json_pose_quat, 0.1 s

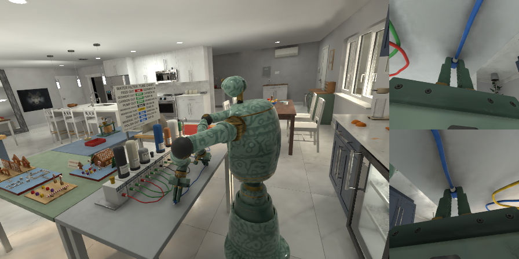R 345 -12 26, 1 -50 -87, 100 2 0, 13. L 345 426 27, 2 50 -87, -100 3 0, 13. Base. Camera -150 1133 654, 43 -86 -27, -90 -42 -8
{"right": {"position": [0.345, -0.012, 0.026], "rotation": [0.184, 0.676, 0.690, -0.181], "gripper": 0.013}, "left": {"position": [0.345, 0.426, 0.027], "rotation": [0.187, -0.675, 0.691, 0.179], "gripper": 0.013}, "base": [0.000, 0.000, 0.000]}

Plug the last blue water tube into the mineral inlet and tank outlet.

{"right": {"position": [0.345, -0.013, 0.058], "rotation": [0.193, 0.639, 0.725, -0.171], "gripper": 0.000}, "left": {"position": [0.345, 0.420, 0.058], "rotation": [0.196, -0.637, 0.726, 0.169], "gripper": 0.000}}
